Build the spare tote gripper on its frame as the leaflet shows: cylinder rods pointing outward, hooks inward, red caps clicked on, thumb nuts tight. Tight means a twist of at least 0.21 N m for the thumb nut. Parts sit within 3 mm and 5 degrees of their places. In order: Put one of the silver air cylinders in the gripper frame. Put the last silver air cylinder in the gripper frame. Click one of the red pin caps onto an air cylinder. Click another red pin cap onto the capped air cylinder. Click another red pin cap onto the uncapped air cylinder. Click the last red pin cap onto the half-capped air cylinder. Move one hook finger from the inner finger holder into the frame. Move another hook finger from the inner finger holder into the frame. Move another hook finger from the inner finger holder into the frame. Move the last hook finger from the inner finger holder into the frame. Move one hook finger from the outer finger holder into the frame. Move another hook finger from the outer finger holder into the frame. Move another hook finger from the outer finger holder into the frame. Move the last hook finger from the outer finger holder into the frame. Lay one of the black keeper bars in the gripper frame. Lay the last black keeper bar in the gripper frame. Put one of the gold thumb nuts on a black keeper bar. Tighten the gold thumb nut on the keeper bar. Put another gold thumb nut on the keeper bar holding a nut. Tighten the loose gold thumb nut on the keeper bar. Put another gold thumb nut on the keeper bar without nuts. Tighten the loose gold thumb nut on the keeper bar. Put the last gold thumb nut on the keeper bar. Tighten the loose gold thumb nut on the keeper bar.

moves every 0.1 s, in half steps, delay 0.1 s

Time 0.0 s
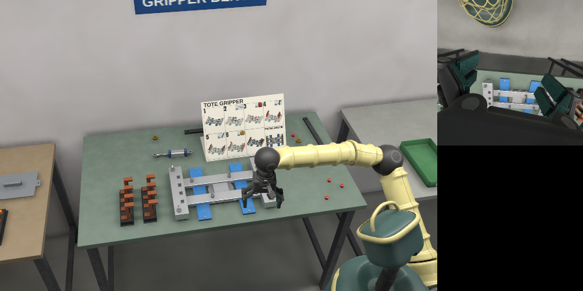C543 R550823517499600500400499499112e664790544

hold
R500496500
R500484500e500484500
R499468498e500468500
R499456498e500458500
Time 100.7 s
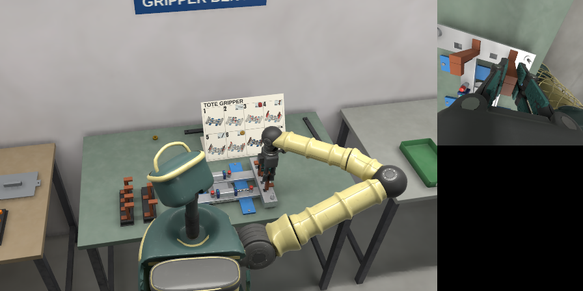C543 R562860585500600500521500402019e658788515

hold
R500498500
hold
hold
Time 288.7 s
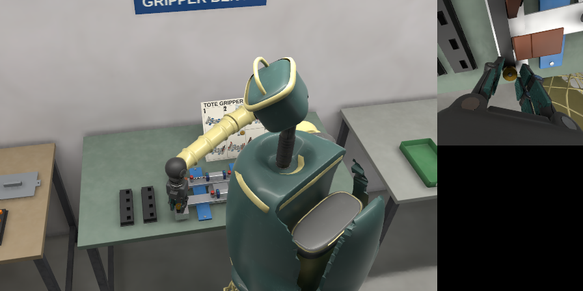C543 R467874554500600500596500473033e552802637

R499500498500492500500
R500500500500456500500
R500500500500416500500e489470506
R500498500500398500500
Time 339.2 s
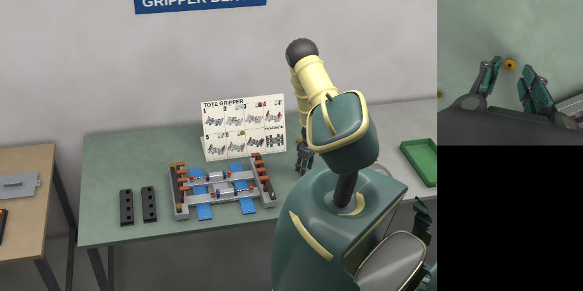C543 R611883621500600500433500426044e580711595

R504524499
R507546497e531536527
R508544499e525536523
R503530501
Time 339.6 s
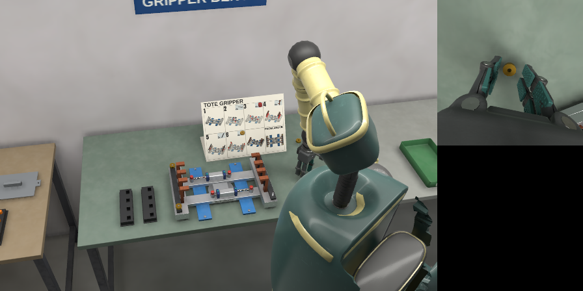C543 R612890621500600500433500426044e583715598

R499512498
hold
hold
R500500500500500500471
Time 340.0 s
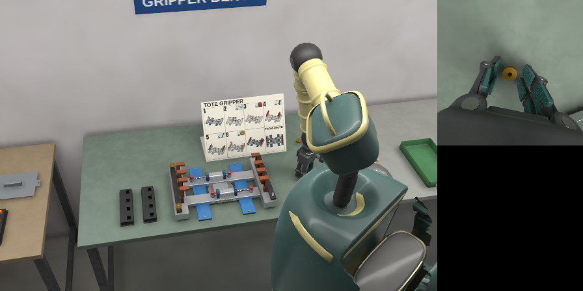C543 R612892621500600500433500425044e586718600

hold
hold
hold
hold
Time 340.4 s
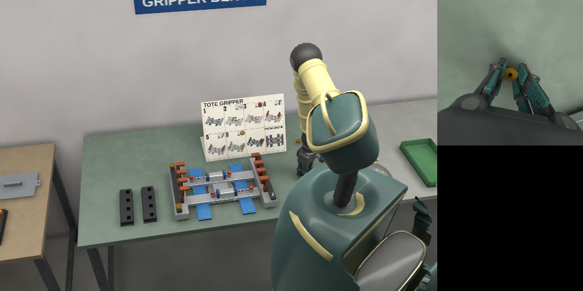C543 R612893621500600500433500425023e585718600

R499498498500500500491
hold
hold
R500474500
R500450500
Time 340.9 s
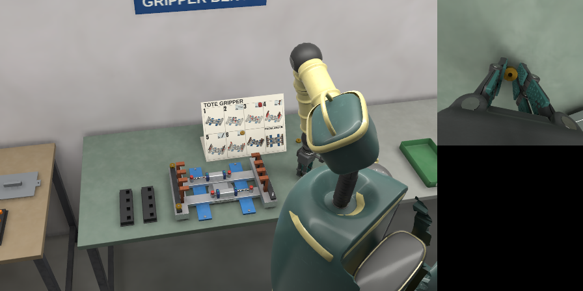C543 R612893621500600500433500425023e585718600

R499444496
R499454496e472470476
R500474500e477484485
R500492500e492494495
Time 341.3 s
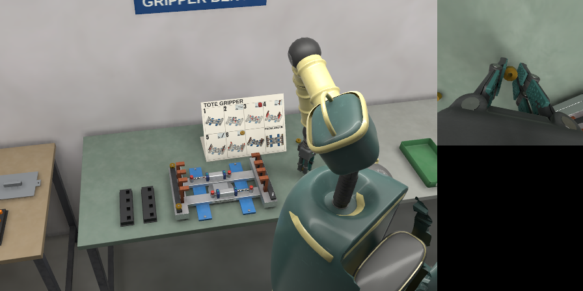C543 R612882621500600500433500425023e581710595

Re497502499
hold
R499494498
R499468498
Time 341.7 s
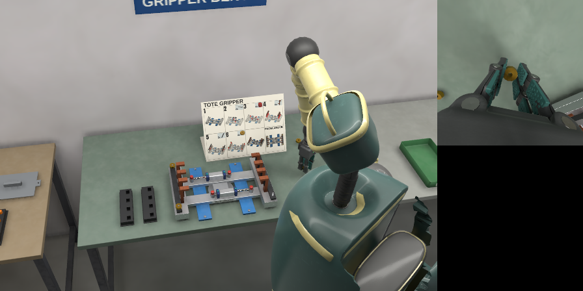C543 R612881621500600500433500425023e580710595

R500438500e473458467
R499418498e459446453
R499412496e454446447
R497424499e463456452
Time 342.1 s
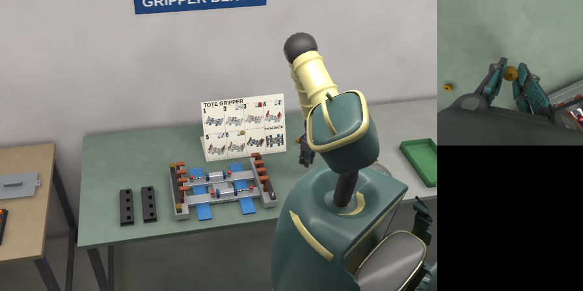C543 R612870621500600500433500425023e576701588

R499444498e472470464
R500472500e482486481
hold
R500500500
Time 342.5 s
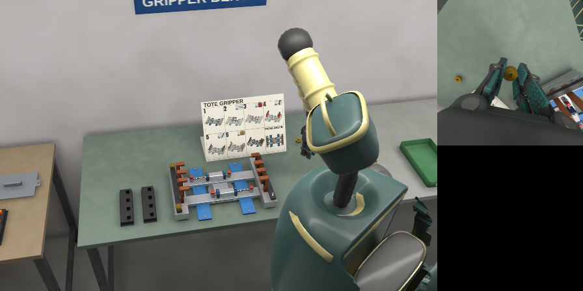C543 R612857621500600500433500425023e570693580

hold
R496498500500496500500
R482498503500472500500
R465496509500446500500e505490496
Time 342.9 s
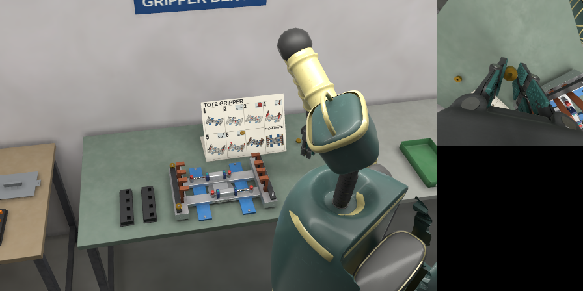C543 R612858621500600500434500425023e570694580

R456496512500424500500e506486493
R450496514500408500500e516484496
R454496513500402500500e523482500
R456496512500402500500
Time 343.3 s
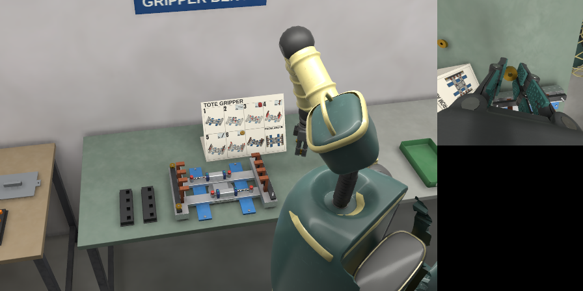C543 R603857624500600500483500401023e572691579

R457496512500404500500
R460496508502402499500e527488505
R461496510502402499500e523490504
R461496510499404498500e524492506
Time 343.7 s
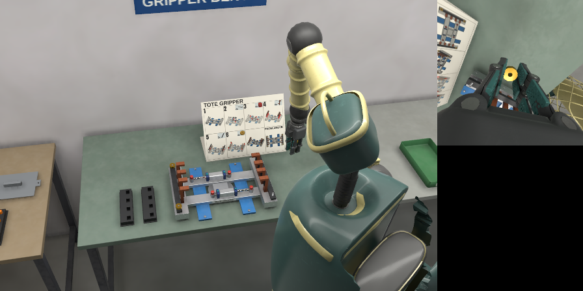C543 R594856626500600500556500417023e577688580

R462496508499408498500e524494506
R467496508500416500500e534494511
R467496510500420500500e554494518
R465496509500420500500e569496524
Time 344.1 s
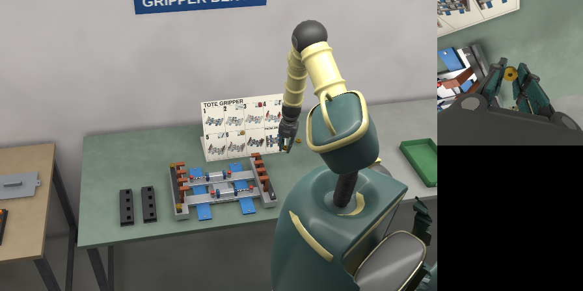C543 R585856628500600500596500473023e582686582

R467498508500420500500e571502525
R465498509500420500500e574506528
R463496510500422500500e580512530
R463496510500424500500e587520532
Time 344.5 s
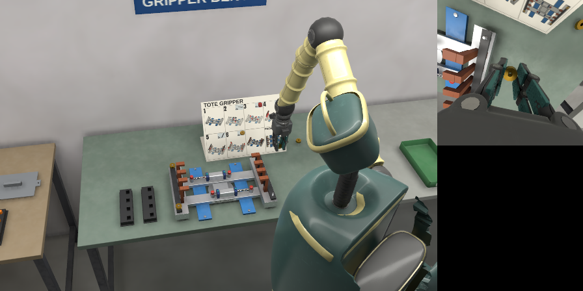C543 R578855631500600500594500534023e597687587

R461498510500428500500e602536539
R467498508500442500500e602542539
R475498507500458500500e587542532
R483498506500476500500e557532521
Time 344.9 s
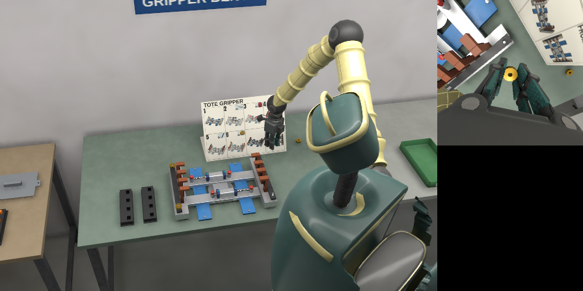C543 R569855633500600500563500577023e617693595

Re525516510
hold
hold
hold
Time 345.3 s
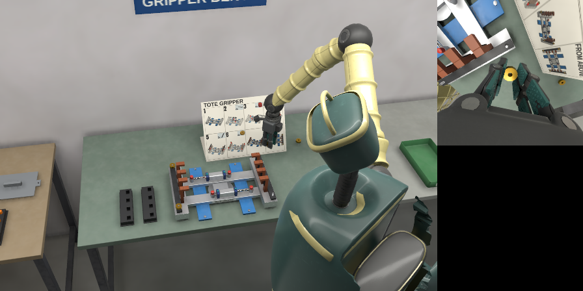C543 R567855634500600500555500584023e625697597

Re514508503
R499500498e538520509
R499500498500498500500e552530515
Re557534515
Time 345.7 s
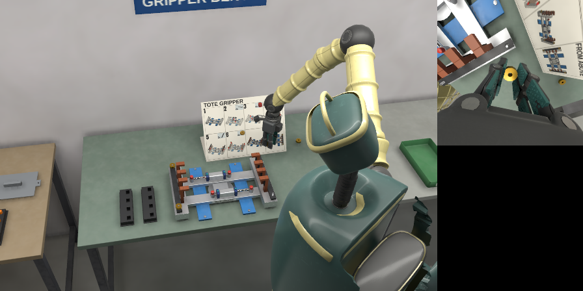C543 R567855634500600500555500584023e629699598

Re561542516
R499500498e561542514
Re558546513
Re557548511
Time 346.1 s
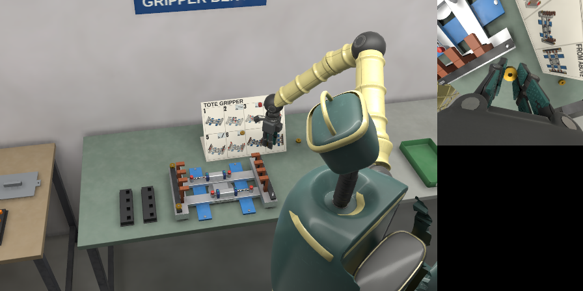C543 R567855634500600500554500584023e641708602

Re555552509
R499500496e552554508
Re550554507
Re547556506
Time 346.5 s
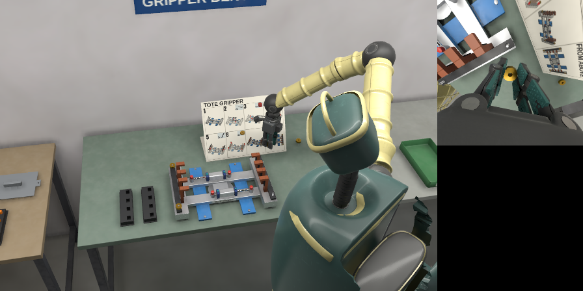C543 R567855634500600500554500584023e653719604

Re544556505
Re542558504
R497500499e533552503
Re530552501
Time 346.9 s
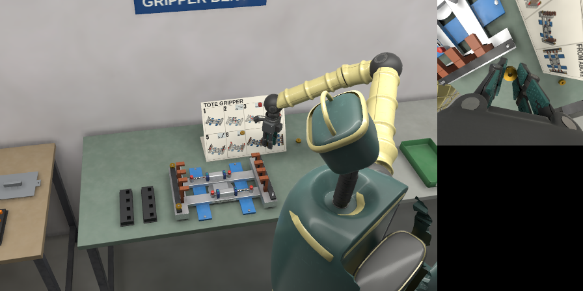C543 R567854634500600500554500584023e663731605

R497500497e528550500
R499500496e525546499
Re527550498
R499500498e521544499
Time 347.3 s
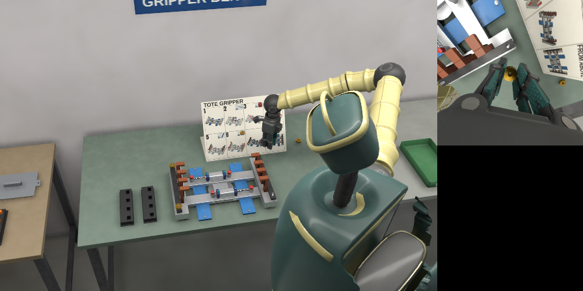C543 R567855634500600500554500584023e669742605

Re516540498
Re520542497
R499498496
hold
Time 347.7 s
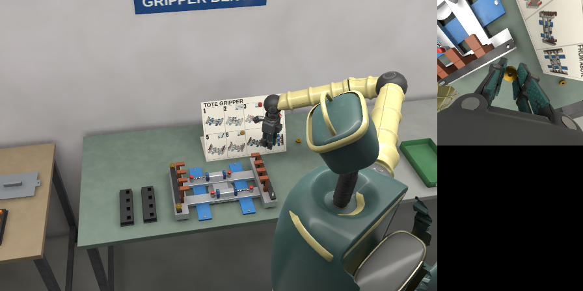C543 R567855634500600500554500584022e674751604

hold
hold
R475514503
R453532507498500501500
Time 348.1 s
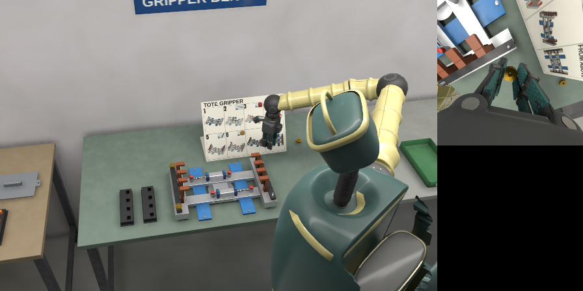C543 R567855634500600501554500584022e674752604

R452548507e442512522
R465556504e451518516
R485548499e467516510
R496532500e489516504
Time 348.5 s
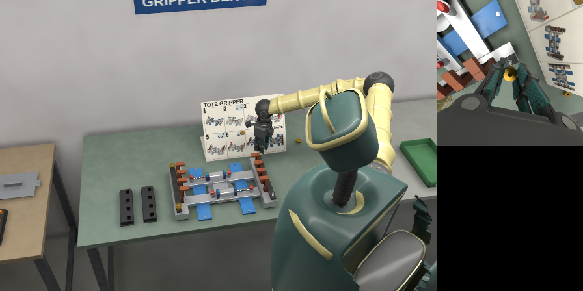C543 R558865635500600499554501584023e662753609

R499514498e496506501
hold
hold
hold
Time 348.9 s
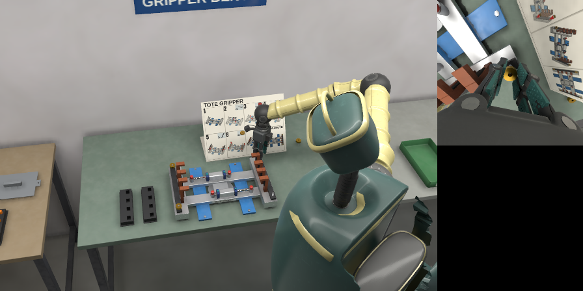C543 R558870635500600500554501584023e660755609

hold
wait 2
R500500500
hold
R500502500
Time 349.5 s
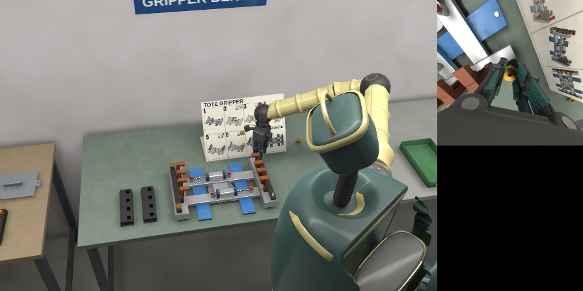C543 R558869635500600500554500584023e660755609

R500504500
R499506498
R499508498
R499508498
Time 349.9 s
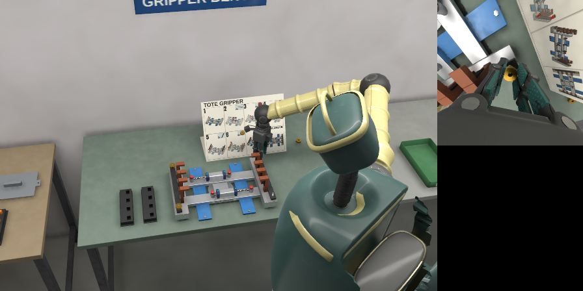C543 R558870636500600500554500584023e660755609

R499512498499500498500
hold
hold
R499504498
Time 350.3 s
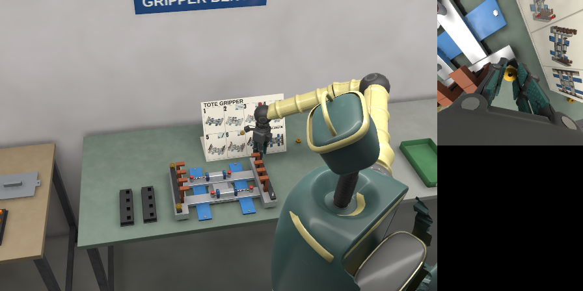C543 R558870636500600500554500584023e659755610

R499498498
R497496499
hold
R497500499
